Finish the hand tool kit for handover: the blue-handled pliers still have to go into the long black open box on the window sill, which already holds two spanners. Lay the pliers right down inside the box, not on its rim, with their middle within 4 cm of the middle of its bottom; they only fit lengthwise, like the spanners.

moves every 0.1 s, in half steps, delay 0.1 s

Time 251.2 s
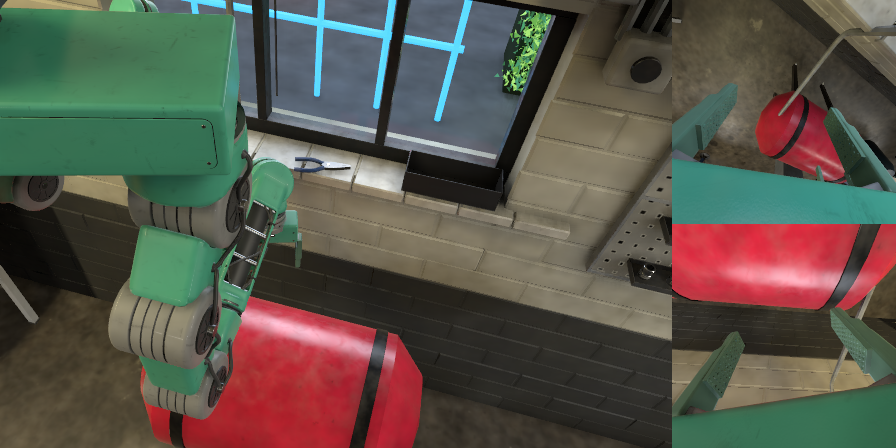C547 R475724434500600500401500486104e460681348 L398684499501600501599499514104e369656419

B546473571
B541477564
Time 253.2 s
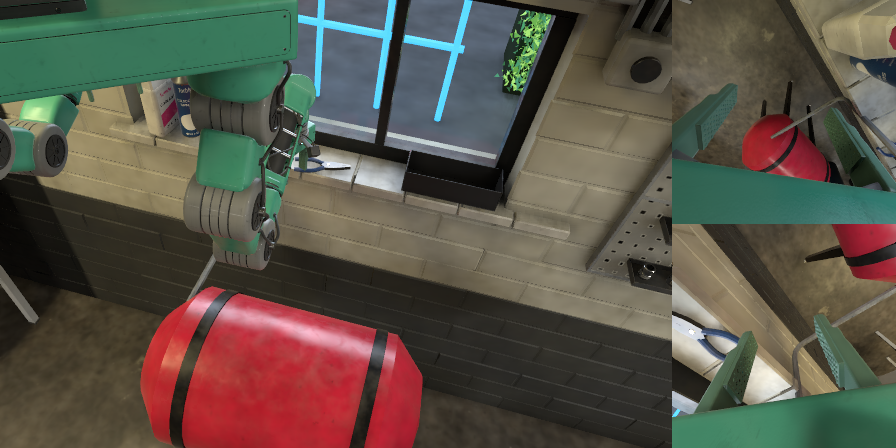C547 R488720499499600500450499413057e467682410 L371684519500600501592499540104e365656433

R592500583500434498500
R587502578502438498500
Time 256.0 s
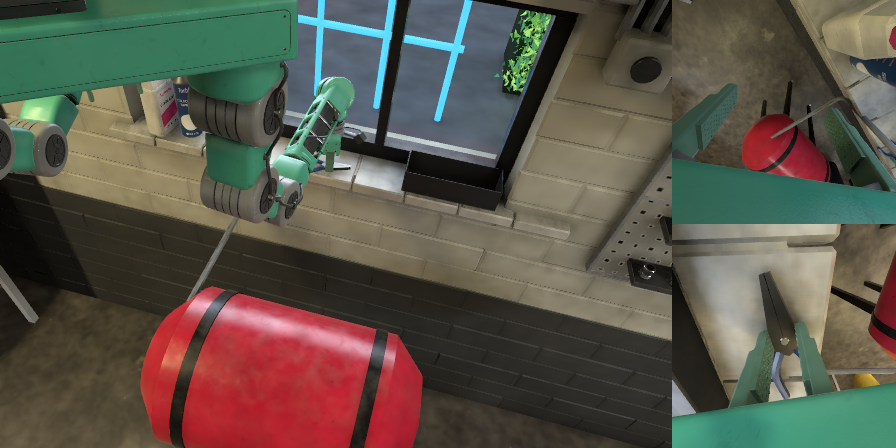C547 R508737523500600500498500400026e475681434 L371684519500600501592500540104e365656433

hold
R500488500
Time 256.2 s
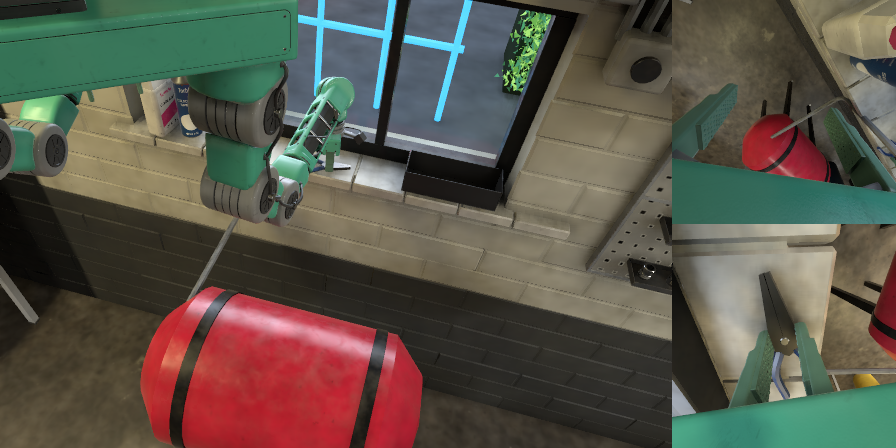C547 R508737523500600500498500400025e475681434 L371684519500600501592500540104e365656433

R504474499
R523452498500502500500
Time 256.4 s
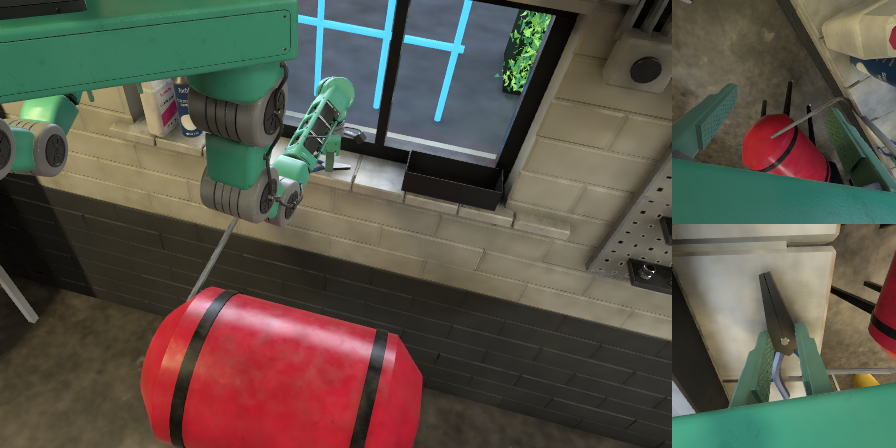C547 R508736523500600500498500400025e475681434 L371684519500600501592500540104e365656433

R542436494500504500500
R563424490500506500500
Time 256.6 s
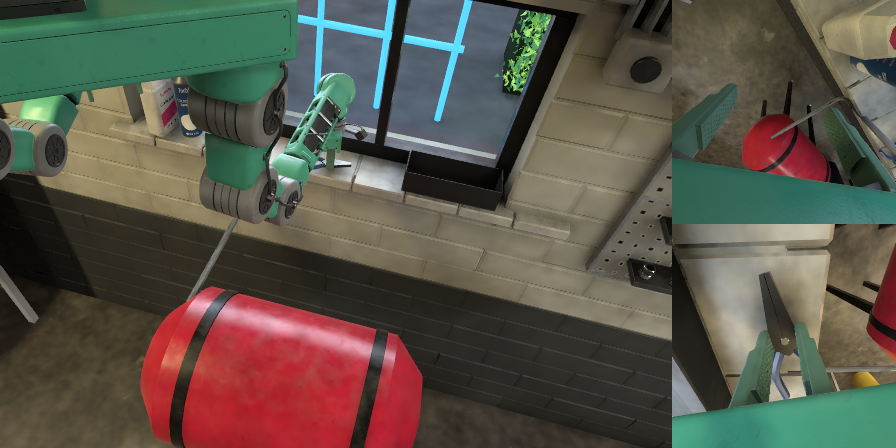C547 R510731522500600500497500400025e476680435 L371684519500600501592500540104e365656433

R574420486500506500500
R585428484500508500500
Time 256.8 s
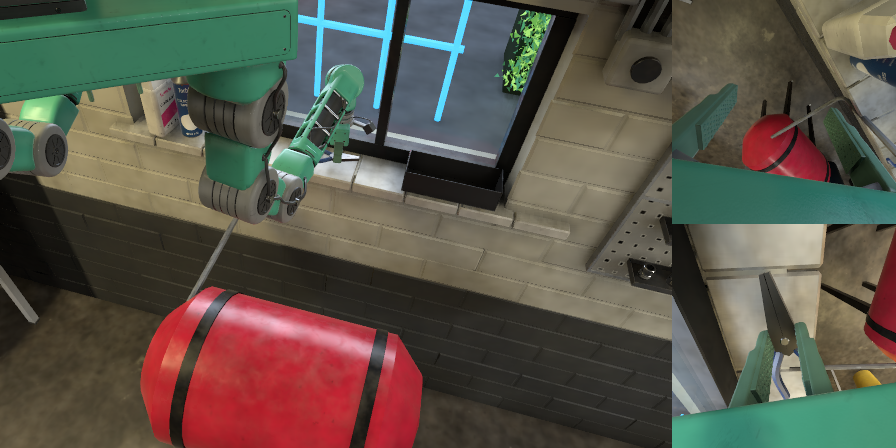C547 R517724521500600500495500400025e479677437 L371684519500600501592499540104e365656433

R591438483500508500500
R599458480498508500500
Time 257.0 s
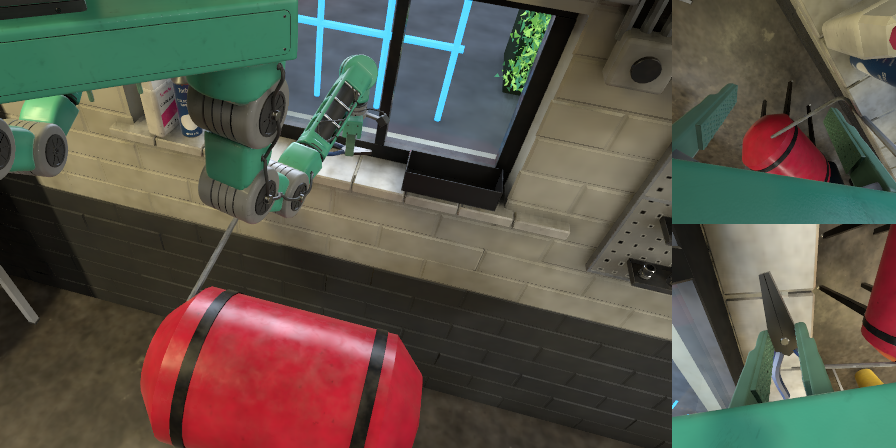C547 R525717519500600500492500400025e482675439 L371684519500600501592499540104e365656433

R606470479500506500500
R608486478500508500500
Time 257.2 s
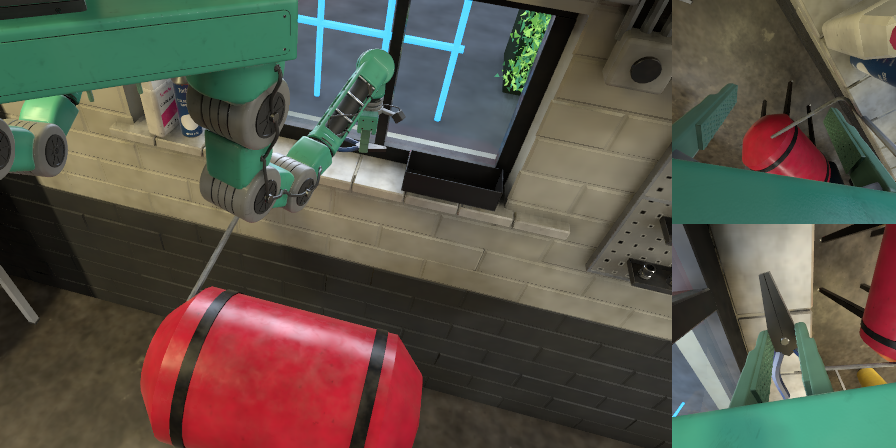C547 R535713518500600500490500401025e486673441 L371684519500600501592499540104e365656433

R610492478500508500500
R612496479500508500500
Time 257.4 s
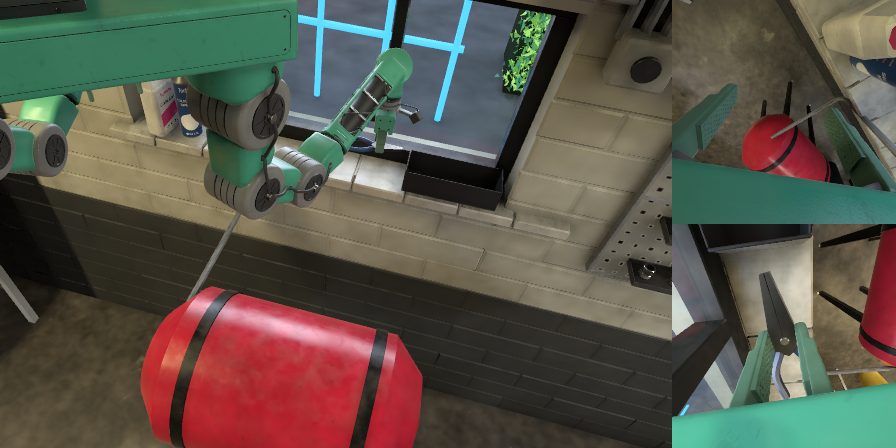C547 R546712515500600500487500401025e491671443 L371684519500600501592499540104e365656433

R612498479500506498500
R610500478500506498500
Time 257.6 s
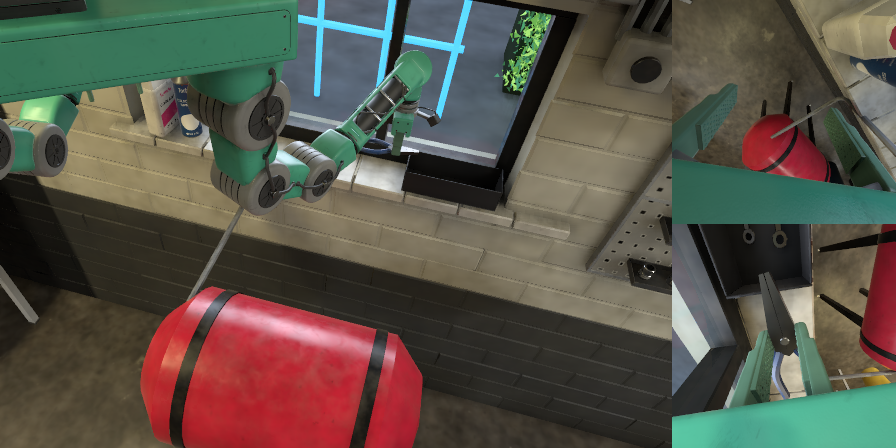C547 R557712513499600500485500401025e497668445 L371684519500600501592499540104e365656433

R610502478500508498500
R612506477500508500500
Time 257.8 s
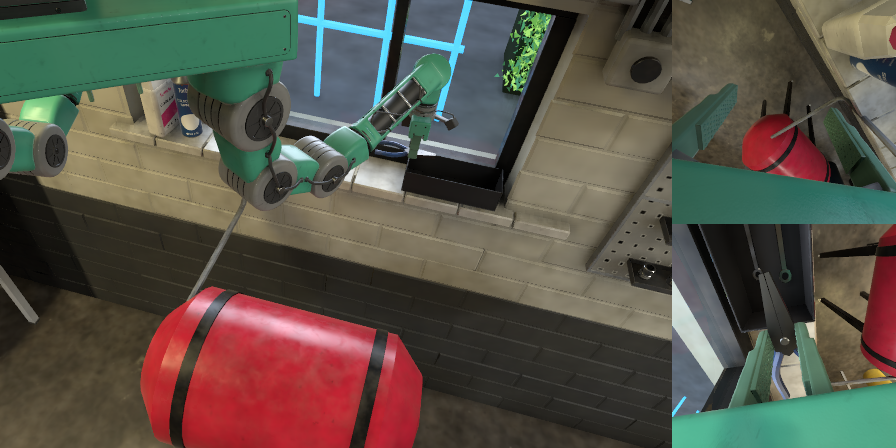C547 R567712511500600499483499401025e503666447 L371684519500600501592499540104e365656433

R609510474502508500500
R600514476502506498500
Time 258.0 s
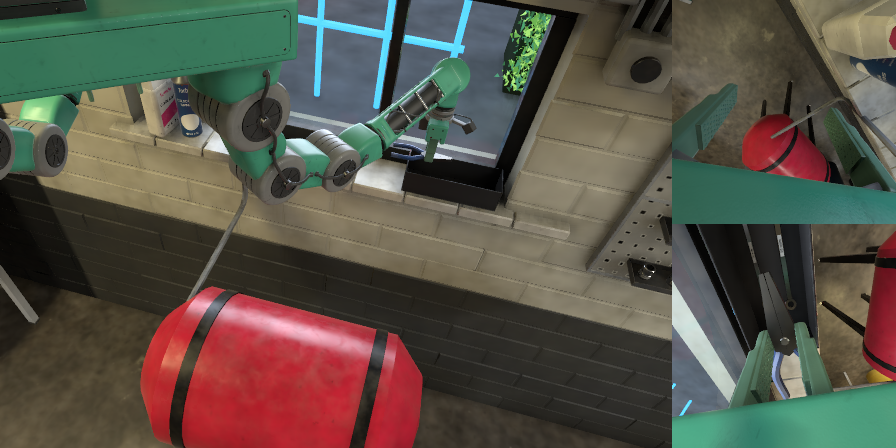C547 R578713509499600499480499402025e510662448 L371684519500600501592499540104e365656433

R589514482502506498500
R565510490500504498500
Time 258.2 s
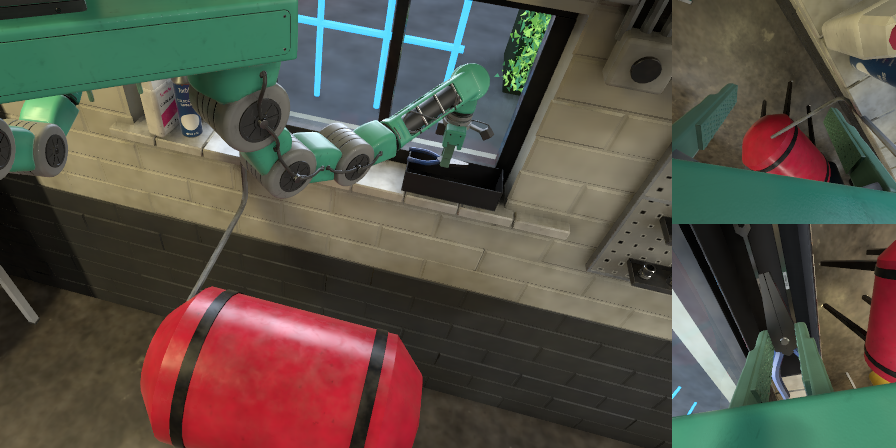C547 R588715506500600500478500402025e515659449 L371684519500600501592499540104e365656433

R544506494
R521502498500502498500
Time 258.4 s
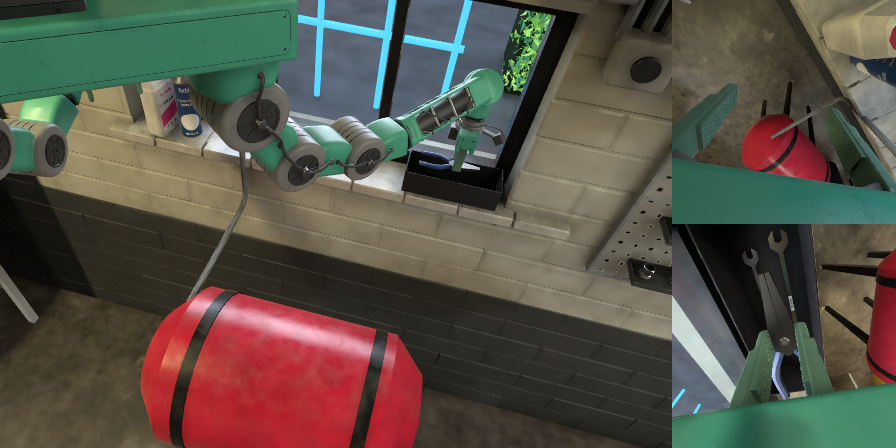C547 R595715505500600500477500403025e518656450 L371684519500600501592499540104e365656433

hold
hold
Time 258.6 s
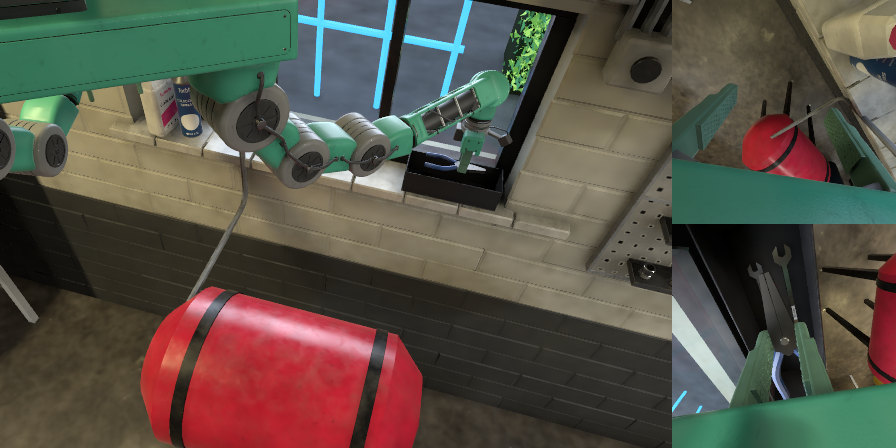C547 R596716505500600500476500403025e519656450 L371684519500600501592500540104e365656433

hold
hold
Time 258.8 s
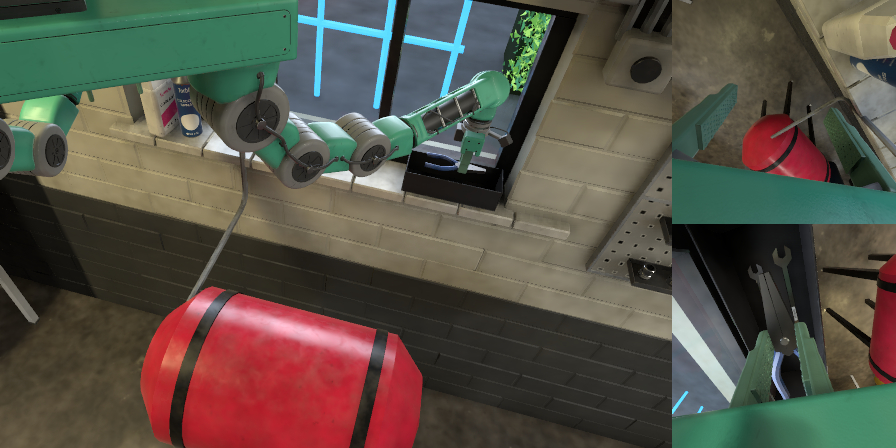C547 R596716505501600500476500403025e519656450 L371684519500600501592500540104e365656433

hold
hold
R502498502
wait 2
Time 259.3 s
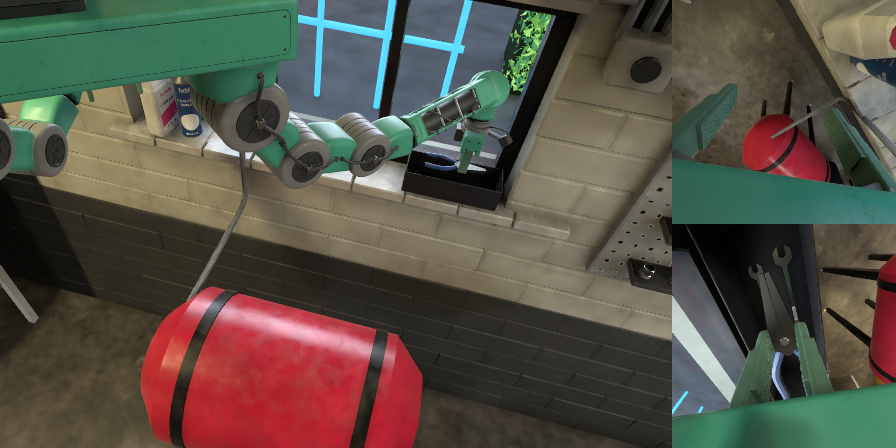C547 R596716505500600500476500403025e519655450 L371684519500600501592500540104e365656433

hold
R502510500
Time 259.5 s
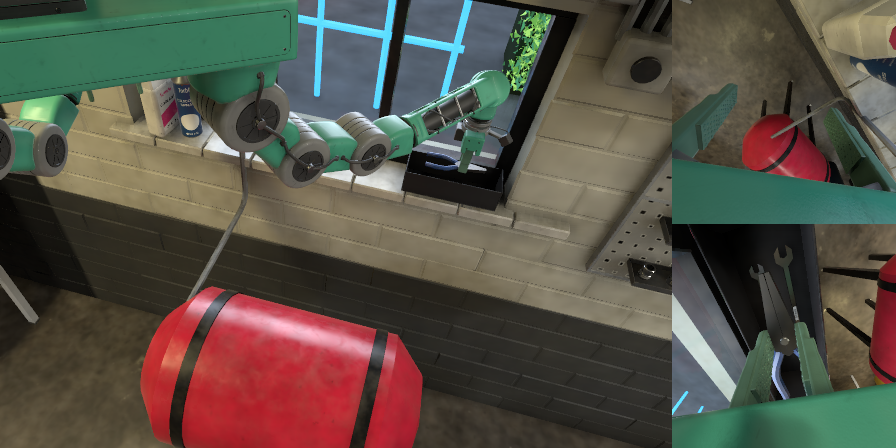C547 R596716505500600500476500403025e519655450 L371684519500600501592500540104e365656433

R502520500
R500542500
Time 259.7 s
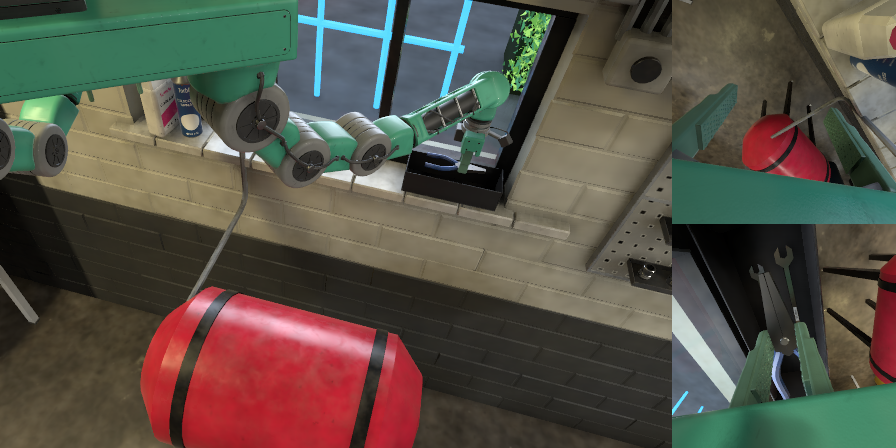C547 R596718505500600500476500403025e519655450 L371684519500600501592500540104e365656433

R498556502
R499564504
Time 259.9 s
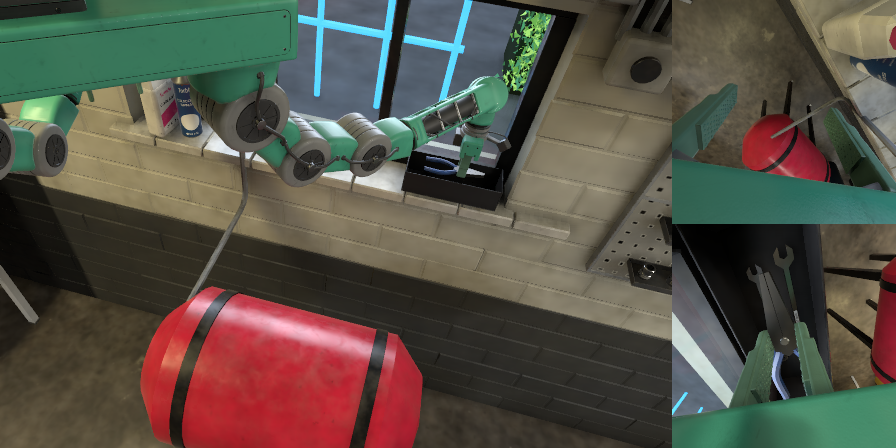C547 R596723505500600500476500403025e519656450 L371684519500600501592500540104e365656433

R501558504500502500500
R504544503
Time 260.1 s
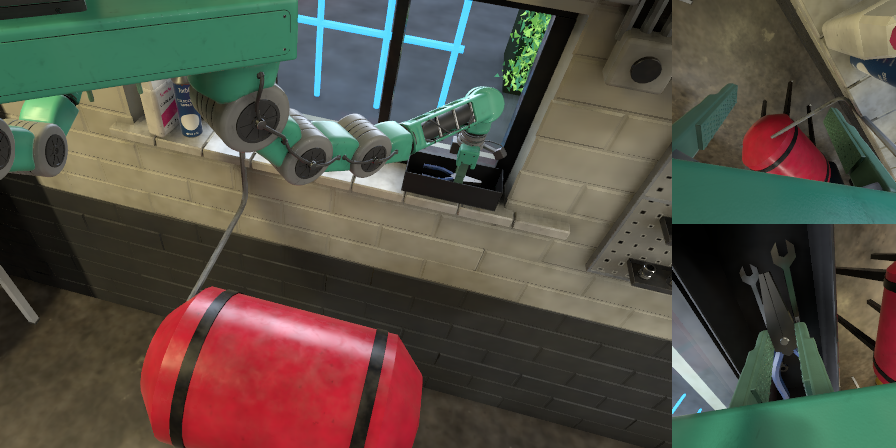C547 R596729506500600499476500403025e520656451 L371684519500600501592500540104e365656433

R502534502
R502522502502500500500
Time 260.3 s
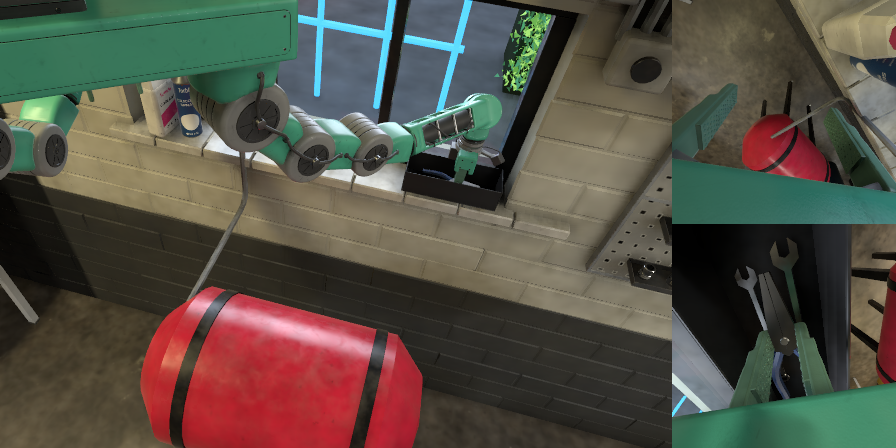C547 R596733506500600499475499403025e520656451 L371684519500600501592500540104e365656433

R500516502
R502508500
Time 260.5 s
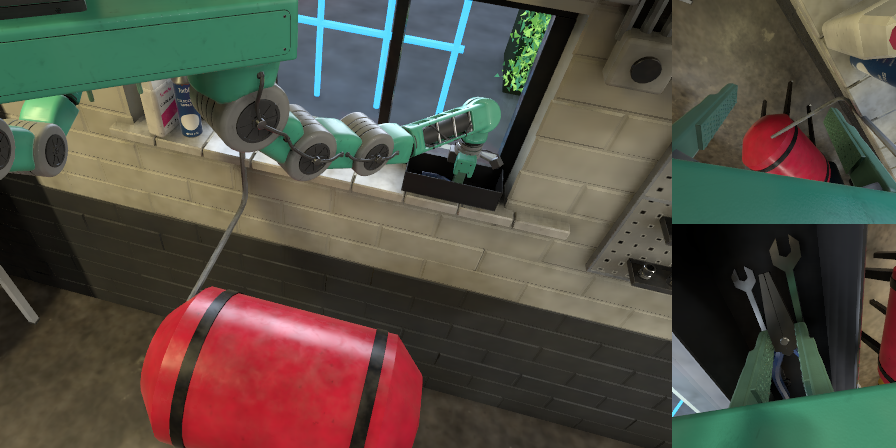C547 R596735506500600500475500403025e521656451 L371684519500600501592500540104e365656433

R500504500
hold
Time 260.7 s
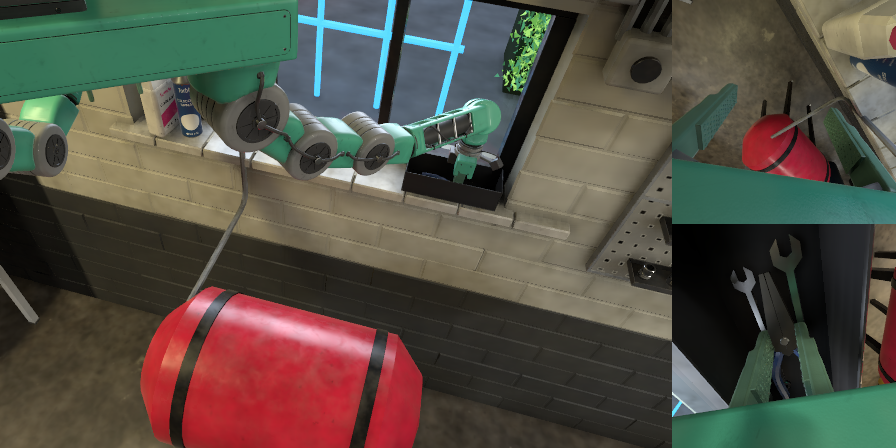C547 R596735506500600500475500403025e521656451 L371684519500600501592499540104e365656433

hold
R500502500500500498514
R500502500500500498513
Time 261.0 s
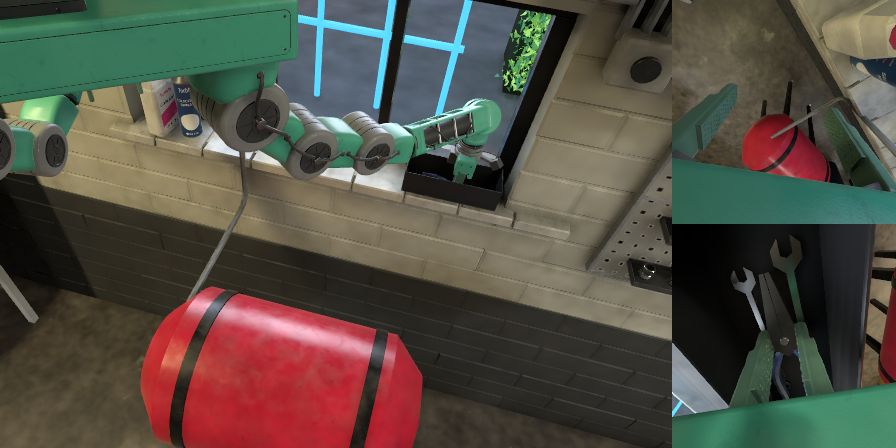C547 R596735506500600500475500403025e521656451 L371684519500600501592499540104e365656433

hold
hold
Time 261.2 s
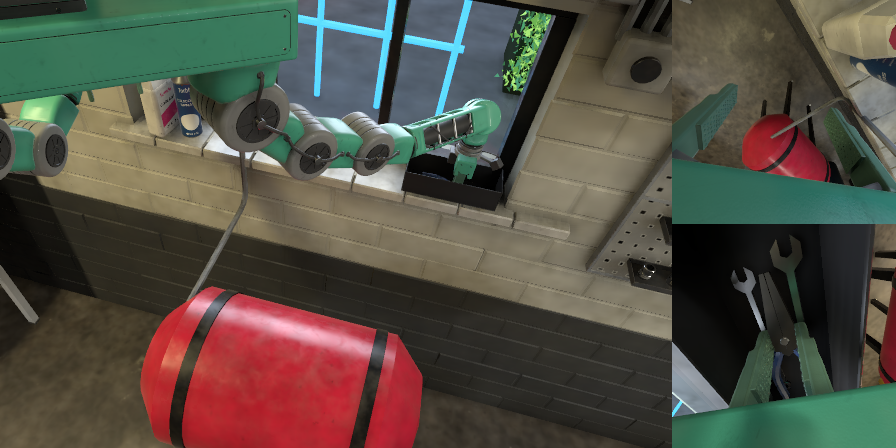C547 R596735506500600500475500403026e521656451 L371684519500600501592499540104e365656433

hold
hold
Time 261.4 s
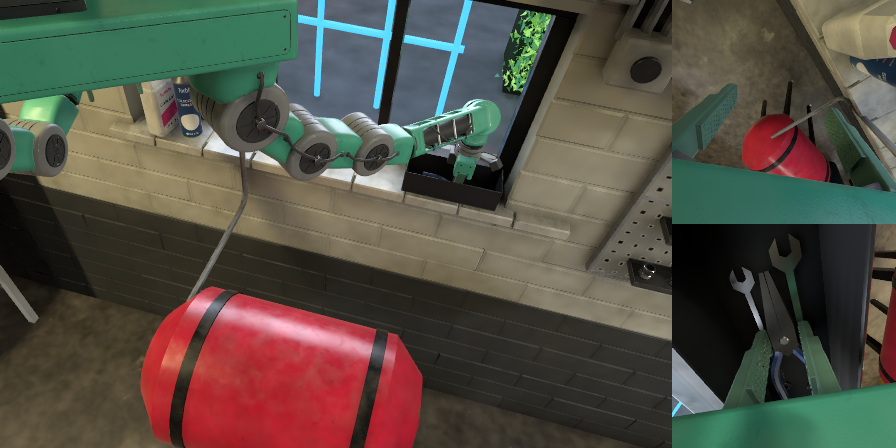C547 R596736506500600500475500403039e521656451 L371684519500600501592500540104e365656433

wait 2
R500494500
R500482500
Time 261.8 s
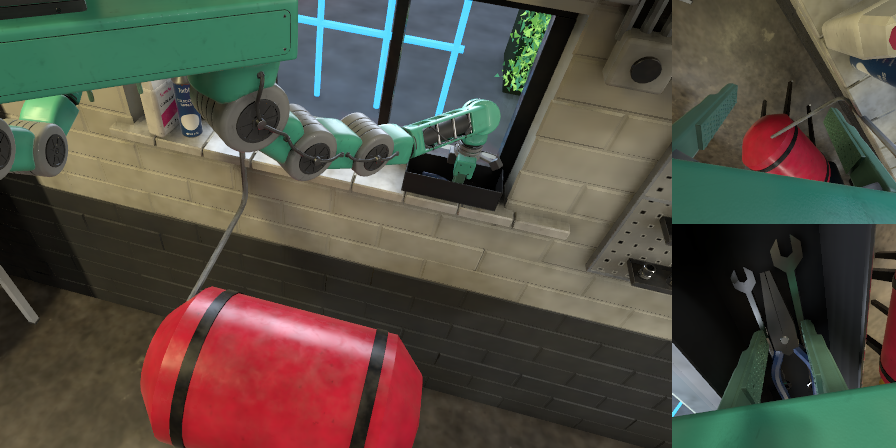C547 R596736506500600500475500403038e520657451 L371684519500600501592500540104e365656433

R500456502
R500428502
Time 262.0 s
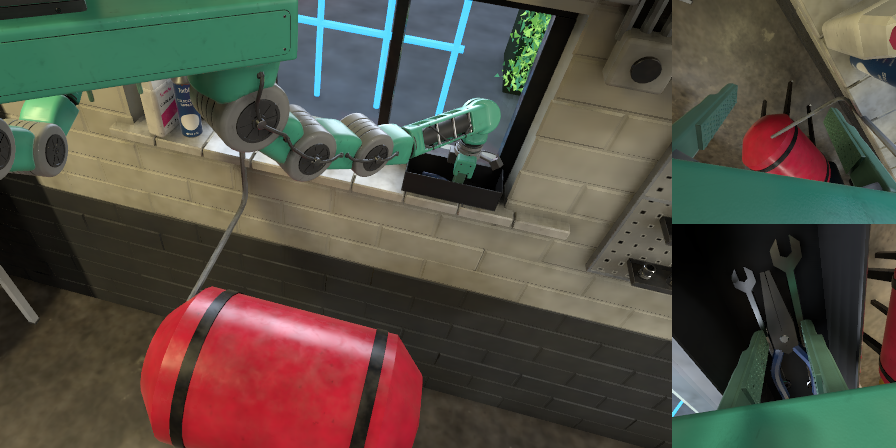C547 R596733506500600500475501403038e520657451 L371684519500600501592500540104e365656433

R496402497
R490390488
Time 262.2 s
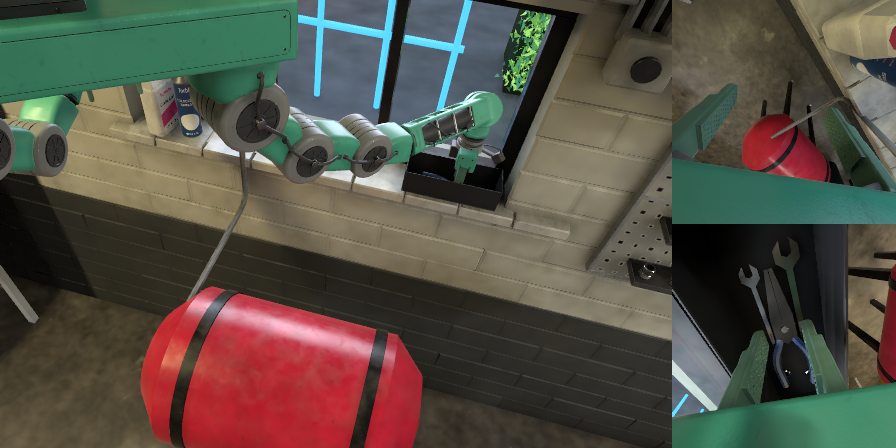C547 R596725506501600501475501403038e519657450 L371684519500600501592500540104e365656433

R468400474498500502500
R439430456e451524466 Le500500502
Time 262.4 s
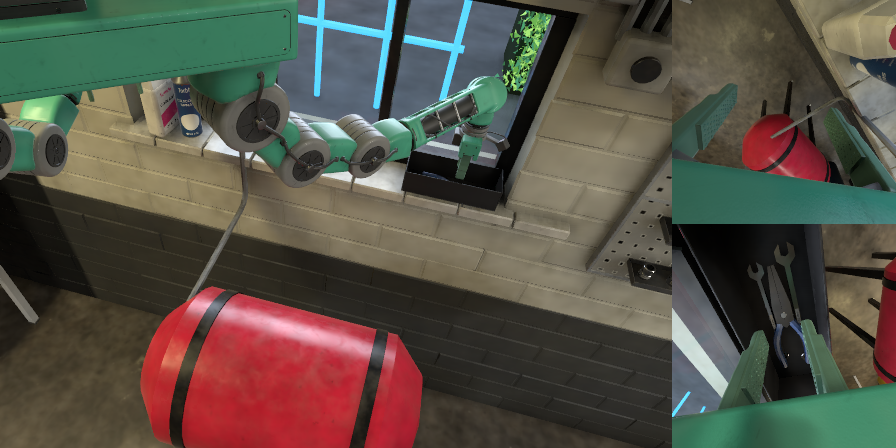C547 R595714505501600501475501403038e517657448 L371684519500600501592500540104e365656433

R417458442
R411474434
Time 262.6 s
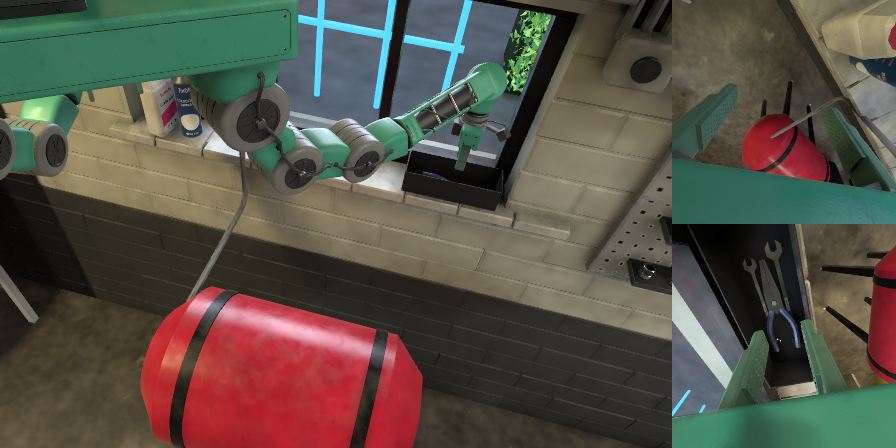C547 R589708500501600500475501403038e510661444 L371684520500600501592500540104e365656433

R425482445
R446490463
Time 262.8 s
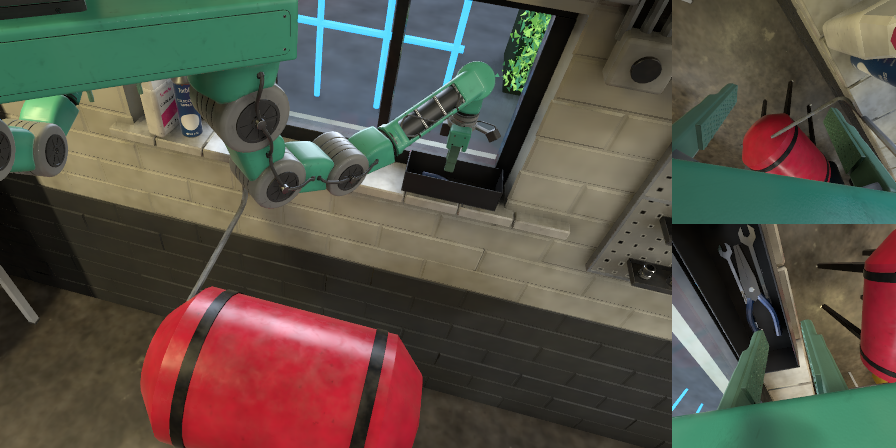C547 R580705494501600500475501403038e503665439 L371684519500600500592500540104e365656433

R470496478
R487500491
